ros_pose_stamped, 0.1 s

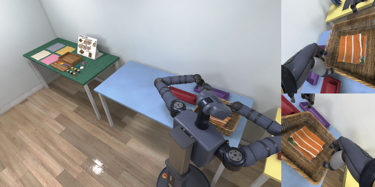R 473 56 207, 1 0 -100, 86 52 1, 26, tips 15 19 124, 15 75 125, 7 44 74, -10 40 66, -21 39 59. L 490 310 207, 0 0 -100, -86 51 0, 26, tips 15 -19 125, 15 -75 126, 6 -44 75, -10 -40 66, -22 -39 60. Base. Camera -512 -366 1336, 33 65 -69, 84 -54 -10
right_pose: {position: {x: 0.4726, y: 0.0563, z: 0.2074}, orientation: {x: 0.492, y: 0.871, z: 0.003, w: 0.001}}
right_gripper: {position: 0.0259}
right_thumb: {thumb_x: 0.0147, thumb_y: 0.0188, thumb_z: 0.1245}
right_index: {index_x: 0.0147, index_y: 0.0753, index_z: 0.1253}
right_middle: {middle_x: 0.0067, middle_y: 0.0440, middle_z: 0.0742}
right_ring: {ring_x: -0.0098, ring_y: 0.0400, ring_z: 0.0659}
right_little: {little_x: -0.0212, little_y: 0.0391, little_z: 0.0593}
left_pose: {position: {x: 0.4902, y: 0.3095, z: 0.2068}, orientation: {x: 0.497, y: -0.868, z: -0.001, w: 0.001}}
left_gripper: {position: 0.0259}
left_thumb: {thumb_x: 0.0151, thumb_y: -0.0186, thumb_z: 0.1245}
left_index: {index_x: 0.0153, index_y: -0.0754, index_z: 0.1256}
left_middle: {middle_x: 0.0065, middle_y: -0.0437, middle_z: 0.0746}
left_ring: {ring_x: -0.0101, ring_y: -0.0400, ring_z: 0.0659}
left_little: {little_x: -0.0215, little_y: -0.0388, little_z: 0.0598}
base: {forward: 0.0000, left: 0.0000, turn_left: 0.000}

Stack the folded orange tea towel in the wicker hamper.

right_pose: {position: {x: 0.4742, y: 0.0496, z: 0.2072}, orientation: {x: 0.511, y: 0.860, z: 0.003, w: 0.001}}
right_gripper: {position: 0.0262}
right_thumb: {thumb_x: 0.0148, thumb_y: 0.0186, thumb_z: 0.1245}
right_index: {index_x: 0.0147, index_y: 0.0754, index_z: 0.1252}
right_middle: {middle_x: 0.0066, middle_y: 0.0440, middle_z: 0.0742}
right_ring: {ring_x: -0.0098, ring_y: 0.0400, ring_z: 0.0661}
right_little: {little_x: -0.0209, little_y: 0.0391, little_z: 0.0593}
left_pose: {position: {x: 0.4891, y: 0.3103, z: 0.2071}, orientation: {x: 0.505, y: -0.863, z: -0.003, w: 0.000}}
left_gripper: {position: 0.0263}
left_thumb: {thumb_x: 0.0152, thumb_y: -0.0183, thumb_z: 0.1245}
left_index: {index_x: 0.0153, index_y: -0.0754, index_z: 0.1255}
left_middle: {middle_x: 0.0065, middle_y: -0.0438, middle_z: 0.0746}
left_ring: {ring_x: -0.0101, ring_y: -0.0400, ring_z: 0.0660}
left_little: {little_x: -0.0213, little_y: -0.0389, little_z: 0.0599}
